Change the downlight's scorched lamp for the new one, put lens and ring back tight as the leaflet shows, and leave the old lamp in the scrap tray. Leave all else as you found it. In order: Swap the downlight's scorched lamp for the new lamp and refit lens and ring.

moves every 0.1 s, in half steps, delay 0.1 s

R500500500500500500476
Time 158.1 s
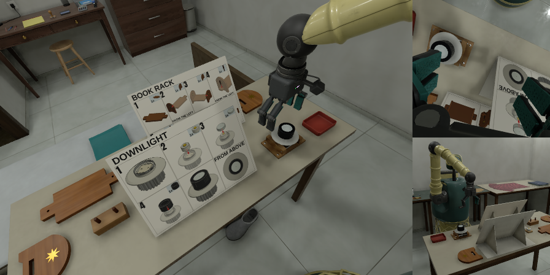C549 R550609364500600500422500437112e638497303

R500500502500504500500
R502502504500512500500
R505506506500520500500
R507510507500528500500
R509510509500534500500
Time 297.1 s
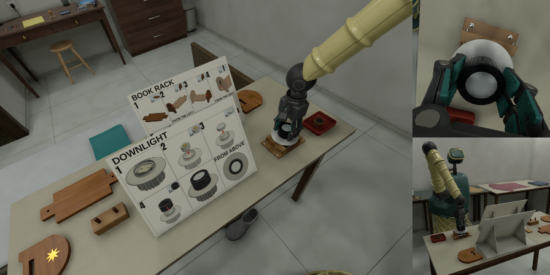C549 R568650386500600500460500591057e629496346

R498498500500576500500e444484461
R498498498500574498500e432486454
R498498498500574498500e406486436
R500500500500572498500e389492425
R500500500500560498500e400498432
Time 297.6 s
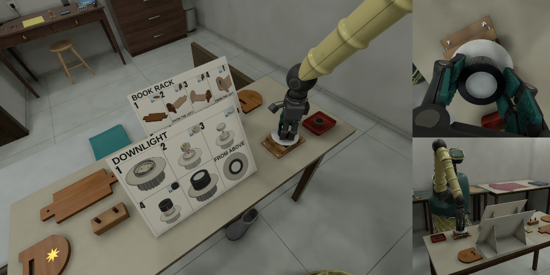C549 R568650386500600500530500595057e607493332

R500500500500542498500e430502454
R500500500500522498500
hold
R500500500500500500500
hold
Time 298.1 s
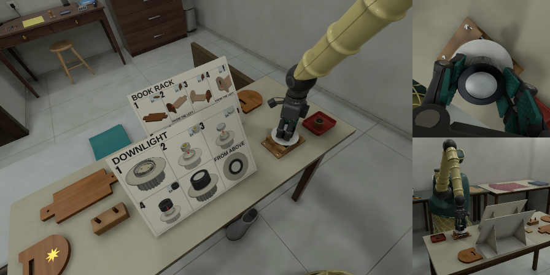C549 R568650386500600500554500584057e599493326

R500500500500502500500
R500500498500518500500e466504477
R500500500500534500500e436510457
R500500500500542500500e426516452
R500500500500542500500e424518452
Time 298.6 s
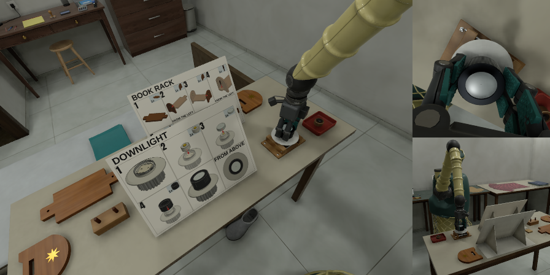C549 R568650386500600500571500570057e588495318

R500500500500542498500e430520456
R500500500500540498500e436524459
R498500500500524500500e453518470
hold
hold
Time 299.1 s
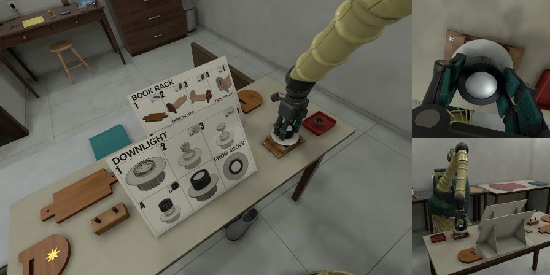C549 R568650386500600500587500549057e574499310

hold
R500498500500500500517
hold
hold
hold
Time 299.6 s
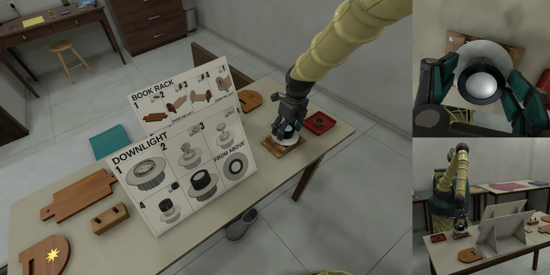C549 R568650386500600500587500549074e574499310

hold
hold
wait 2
R500500500502480500500
R500500500502456500500
R500498498500430500500e553480533
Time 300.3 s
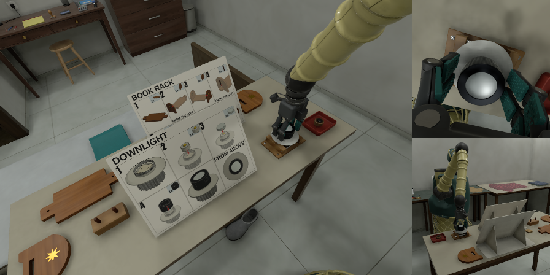C549 R568650386500600500578500562074e578498312

R500500498498410500500
R500500500500404500500
R500500500500404500500e572484544
R498498498500402500500
R500498500500402500500
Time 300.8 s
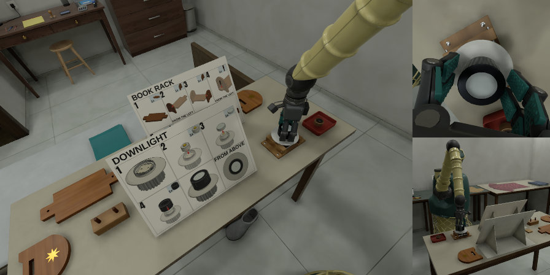C549 R568650386500600500500500600074e596493324

R500500500500402500500
R500500498500402500500e571498550
R500500500500404500500
R500500500500404500500
R498500498500402500500
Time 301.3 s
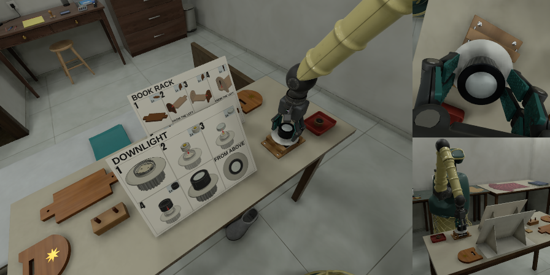C549 R568650386500600500419500559074e614493336

R500498498500404500500e573514550
R502498500500404500500
R500500500498402500500
R498500500500402498500
R500498500500404500500e571530552
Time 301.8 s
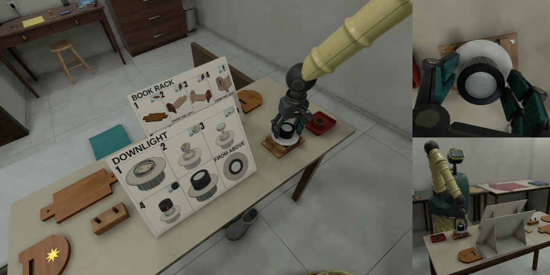C549 R568650386500600500405500470074e633498350

R500498498500404500500
R500500500500402500500e573542556
R498502500500402500500
R498500500500402500500
R500500498500404500500e562554549
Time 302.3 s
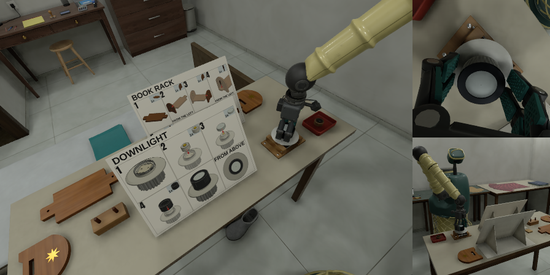C549 R568650386500600500468500405074e652509364

R500500498500404500500
R500502498500402500500e556556545
R500500498500402500500
R500500498500402500500e546556538
R500500500500402500500
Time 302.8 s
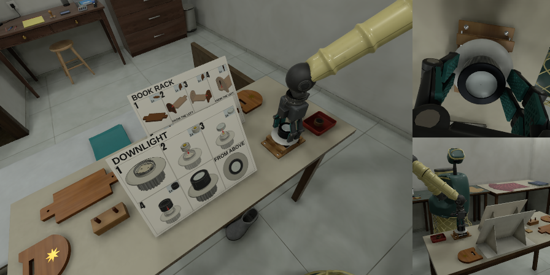C549 R568650386500600500557500418074e667525376

R500500500500402500500e535554533
R500500498500404500500
R500500498500402500500e528550526
R500498498500402500500e526550524
R500498500500402500500
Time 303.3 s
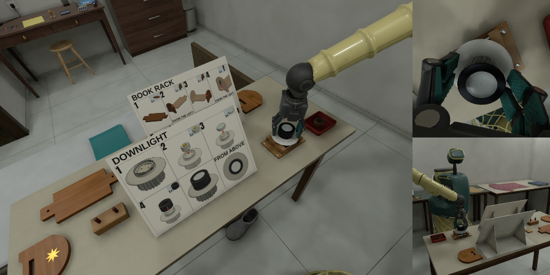C549 R568650386500600500600500497074e675539384

R500500500500402500500e518544521
R500500498500402500500
R500500498500402500500e516540517
R498500500500402500500
R498500498500406500500e511534513
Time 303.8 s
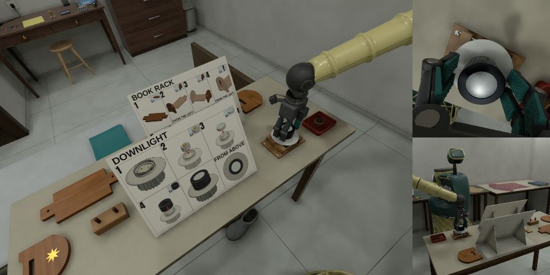C549 R568650386500600500562500579074e680549389

R500500498500424500500
R500500498500444500500e511534511
R500498498500470500500
hold
hold
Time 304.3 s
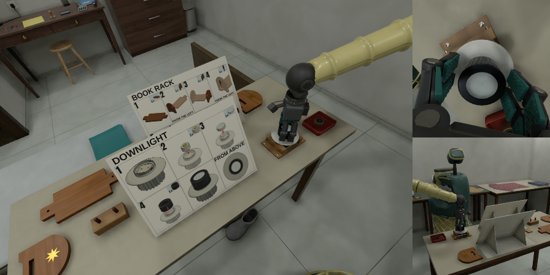C549 R568650386500600500522500598074e682556391

hold
R500500500500500500474
hold
hold
hold
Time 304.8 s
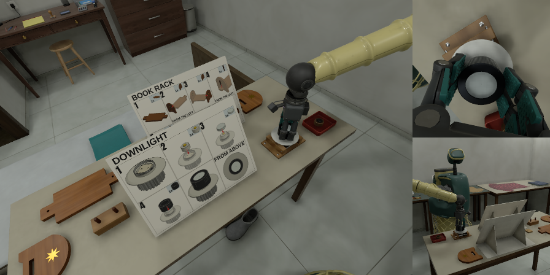C549 R568650386500600500522500598057e682556391

hold
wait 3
R500500498500516500500e498500502
R500500498500534500500
R498500498500552500500
R498500498500566500500e491482493
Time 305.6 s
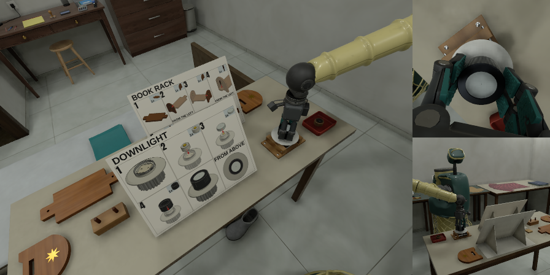C549 R568650386500600500539500592057e682554391

R498500498500574500500
R498500498500574500500e491480493
R500500498500574500500
R500500498500574500500e489476491
R498500500500574500500
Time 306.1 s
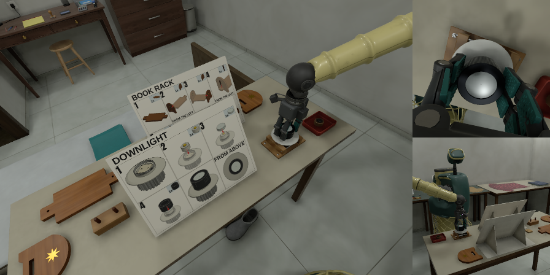C549 R568650386500600500589500546057e680548388

R498500498500574500500e487472489
R498500498500574500500
R500500498500574500500e485472487
R500500498500574498500
R500500498500572500500e483468485
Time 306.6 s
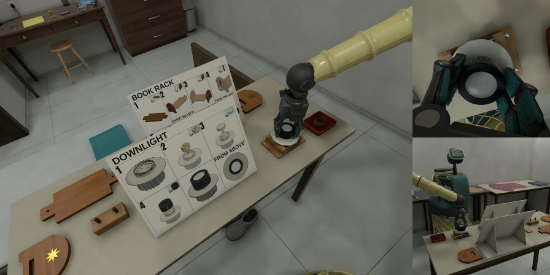C549 R568650386500600500597500478057e676540385

R500500498500572500500
R500500498500574498500e479466484
R500500498500574498500
R500500500500574500500
R500500500500574500500e474462478
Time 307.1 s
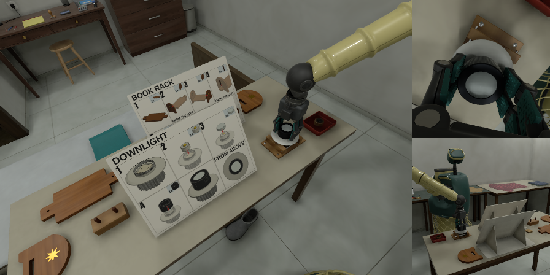C549 R568650386500600500560500420057e670530379

R500500498500574498500
R500500498500574500500e470462477
R500500498500572500500
R500500498500572500500e466462473
R500500498500574498500
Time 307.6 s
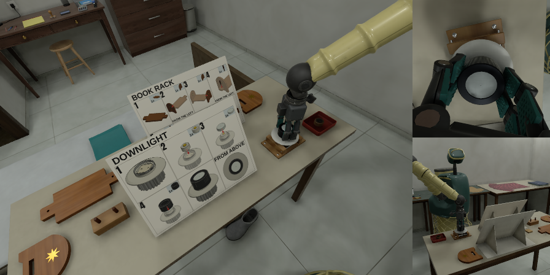C549 R568650386500600500494500400057e662519373

R500500498500574500500e461460469
R500500498500574500500
R500500498500572500500
R500500498500572500500e455464466
R500500498498574500500
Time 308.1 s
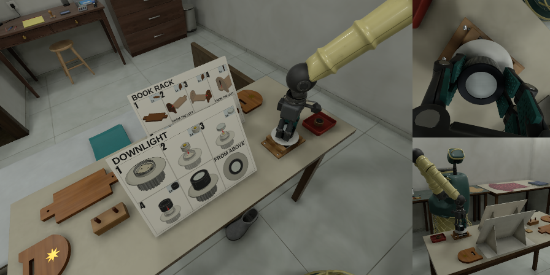C549 R568650386500600500431500427057e650508363

R500500498498574500500
R500500498500572500500e451470462
R500500498500574500500
R500500498500574500500
R498500498500572500500e449478462
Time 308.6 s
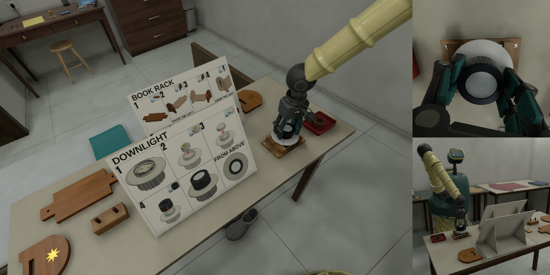C549 R568651386500600500401500490057e636499352

R498500498500572500500
R500500498500574500500
R500500498500574500500e449482464
R500500498500572500500
R500498498500560500500
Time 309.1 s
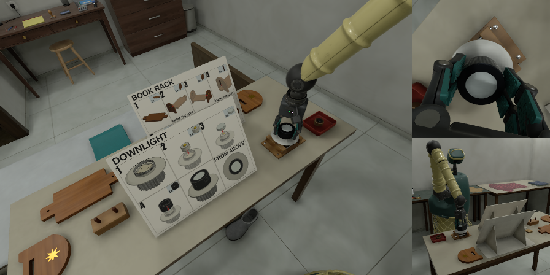C549 R568651386500600500416500555058e623495342

R500498498500546498500
R500498498500528500500
hold
R500498498500504500500
hold
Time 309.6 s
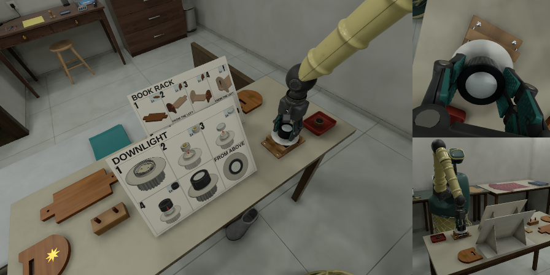C549 R568651386500600500434500575057e618494339

hold
R500498498500512500500
R500500498500524500500e489498493
R502500500500530500500
R502500500500530500500
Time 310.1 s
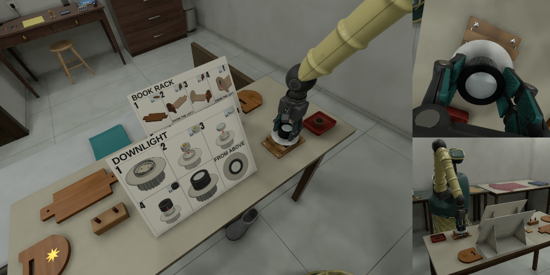C549 R568651386500600500442500581057e616493338

R500500500500532500500
R500500500500534500500
R502498500500534500500
R502498500500532500500
R498498498500524498500
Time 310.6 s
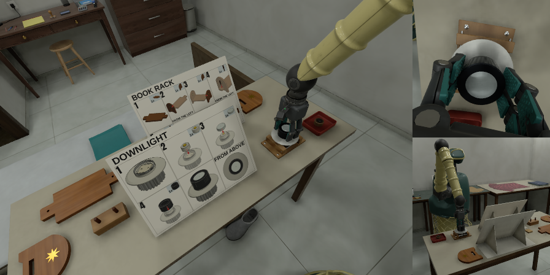C549 R568651386499600500464500593058e611493334

hold
R500500498500502500500
hold
R500500498500504500500
R500500500500516500500
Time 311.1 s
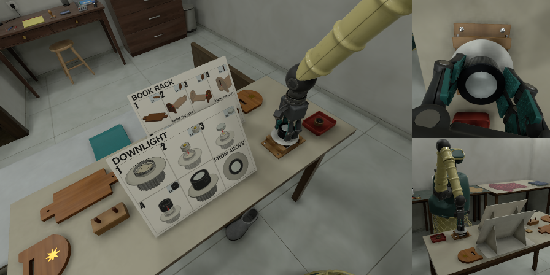C549 R568651386500600500470500596057e609493333

R500500500500530500500
R500500500500536500500e483500487
R500498500500536500500
R500498500500524500500
hold
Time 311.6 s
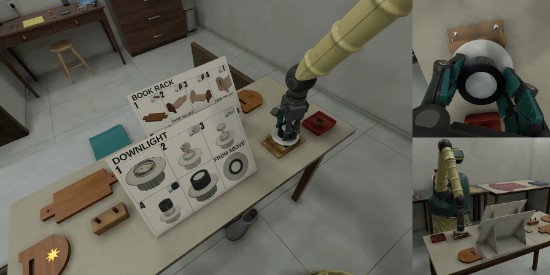C549 R568651386500600500492500600058e606493331

hold
R500498500500508500527
hold
hold
hold
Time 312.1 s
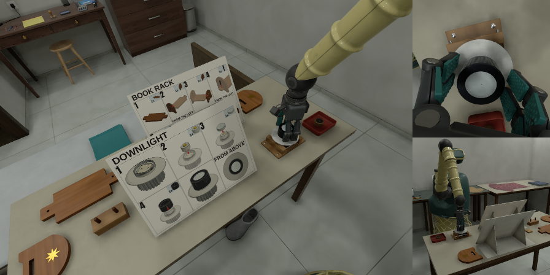C549 R568650386500600500495500600085e606493331

hold
hold
R498486498500500500527
R498470498
R500452498
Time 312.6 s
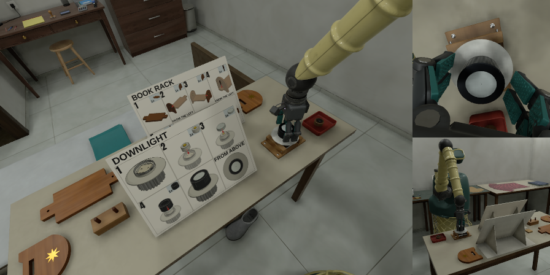C549 R568648386500600500496500600097e607491328

R502440498
R506438495
R507438491e534476457
R513440485
R518442478
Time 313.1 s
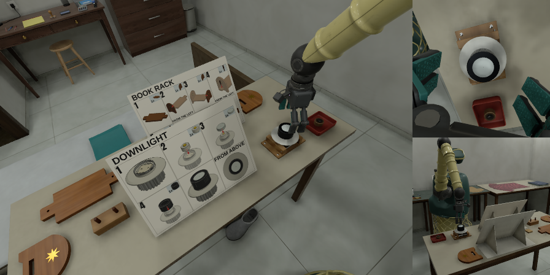C549 R569632384500600500496500600112e615485316

R518442476e538478449
R516442479
R515452483e499486438
R509466489e466492435
R501482492
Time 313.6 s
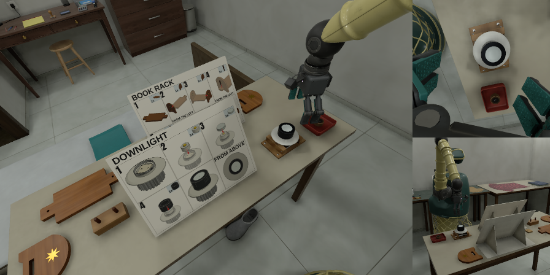C549 R574618379500600500496500600112e618480300

hold
R502502502500500500500
hold
hold
hold
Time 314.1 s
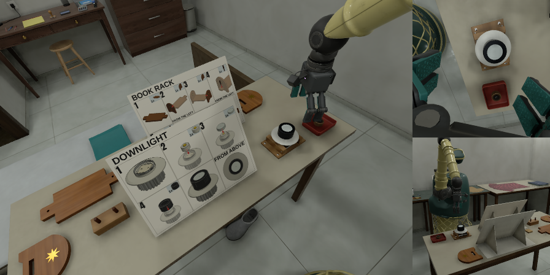C549 R574617379500600500496500600112e617480299

hold
hold
hold
hold
hold
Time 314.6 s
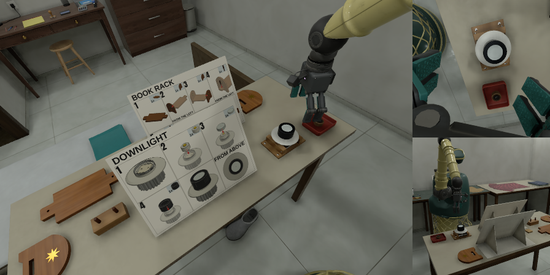C549 R574617379500600500496500600112e617480299

hold
hold
hold
hold
hold
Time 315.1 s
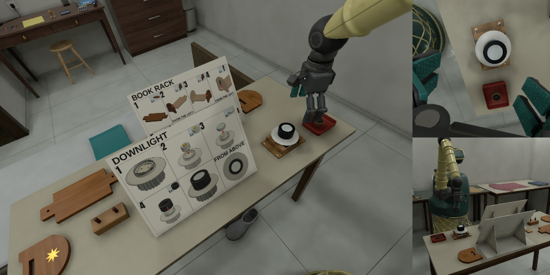C549 R574617379500600500496500600112e617480299

hold
hold
hold
hold
hold
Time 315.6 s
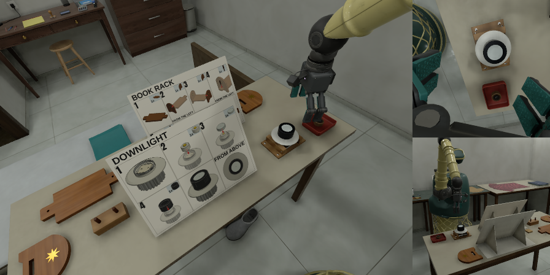C549 R574617379500600500496500600112e617480299

done
